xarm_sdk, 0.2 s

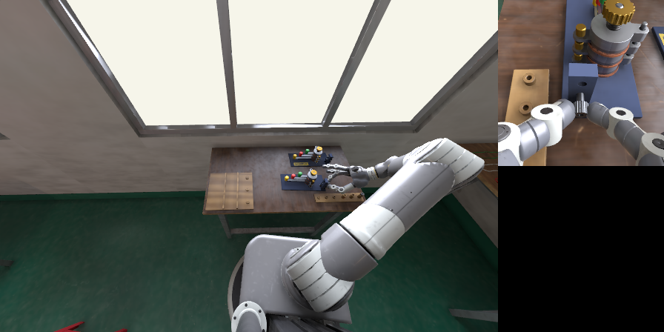R 513 -233 814, 1 76 -65, 100 2 4, 10, tips 0 -18 176, 30 97 176, 0 15 178, -30 97 176. Base. Camera 13 164 1596, 59 6 -81, 10 -100 0
arm.set_servo_cartesian([512.6, -233.0, 814.4, 176.4, -49.6, 93.8])
arm.set_gripper_position(53)
arm.move_thumb(0.0, -17.7, 175.6)
arm.move_index(30.3, 96.7, 175.9)
arm.move_middle(0.0, 15.1, 177.8)
arm.move_ring(-30.3, 96.7, 175.9)
base.move(0.0, 0.0, 0.0)

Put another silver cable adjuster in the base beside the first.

arm.set_servo_cartesian([512.2, -229.1, 814.3, 176.4, -49.6, 93.8])
arm.set_gripper_position(0)
arm.move_thumb(0.0, -2.4, 169.8)
arm.move_index(30.3, 96.3, 176.1)
arm.move_middle(0.0, -7.8, 167.8)
arm.move_ring(-30.3, 96.3, 176.1)
